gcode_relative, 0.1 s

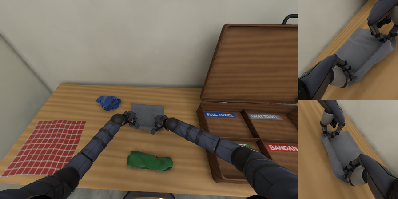R 518 -63 18, 1 0 -100, 91 42 0, 0, tips 16 40 124, 24 52 126, 6 52 125, -10 43 56, -22 41 51. L 547 113 17, 1 0 -100, -94 35 -1, 0, tips 15 -39 123, 24 -53 125, 7 -53 124, -10 -43 56, -22 -42 51. Base. Head 0 50. Camera 126 0 771, 64 0 -77, 0 -100 0

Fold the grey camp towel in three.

T2 G91 G1 X-0.6 Y0.4 Z0.5 A0.1 B-0.1 C-0.3 S0.0
